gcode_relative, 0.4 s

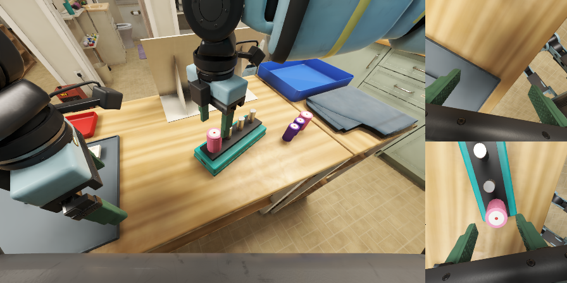R 460 -4 152, 1 0 -100, -75 -66 -1, 62. L 307 184 147, 0 0 -100, -75 -66 0, 110. Base. Head 0 51. Camera 215 0 385, 63 0 -77, 0 -100 0

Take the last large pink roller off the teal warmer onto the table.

T1 G91 G1 X-1.2 Y0.6 Z-26.3 A0.0 B0.0 C0.2 S60.6
